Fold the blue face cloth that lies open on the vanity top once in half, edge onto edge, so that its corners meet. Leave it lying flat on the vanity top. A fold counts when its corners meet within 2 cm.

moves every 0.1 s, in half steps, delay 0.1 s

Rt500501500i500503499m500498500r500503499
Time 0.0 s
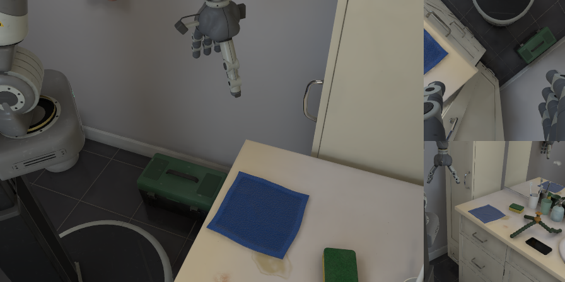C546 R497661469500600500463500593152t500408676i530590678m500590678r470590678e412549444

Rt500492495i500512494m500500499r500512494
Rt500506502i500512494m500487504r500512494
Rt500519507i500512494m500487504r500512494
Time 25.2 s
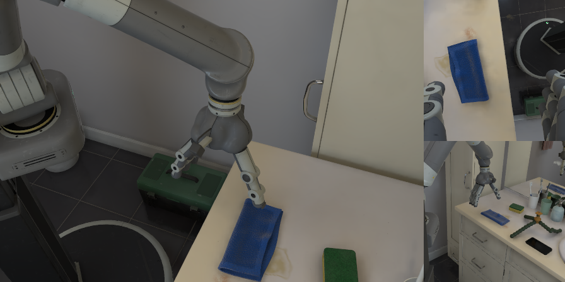C546 R495675391492598485418502557152t500407676i530590678m500590678r470590678e415558402

done
